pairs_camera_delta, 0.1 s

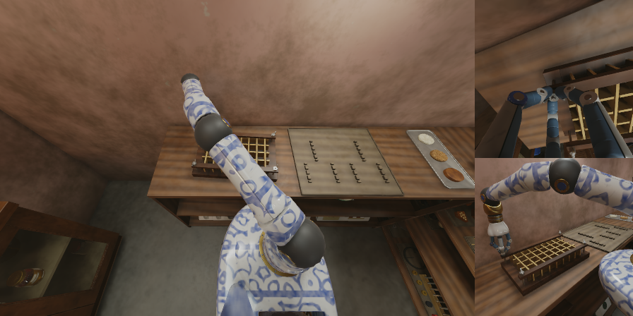R -177 -146 846, 0 54 84, 65 64 -41, 10, tips 0 -11 146, 9 6 146, -16 6 147. Base. Head 0 57. Camera 729, 0 -54 -84

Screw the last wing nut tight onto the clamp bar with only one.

position x=+1 y=+0 z=-1 rotation rx=-0.1 ry=-0.1 rz=-0.4 grip=-10 thumb thumb_x=-1 thumb_y=+8 thumb_z=-4 index index_x=-10 index_y=-2 index_z=-5 middle middle_x=+15 middle_y=-7 middle_z=-8 | base forward=+0 left=+0 turn_left=+0.0 | head pan=+0.1 tilt=+0.0
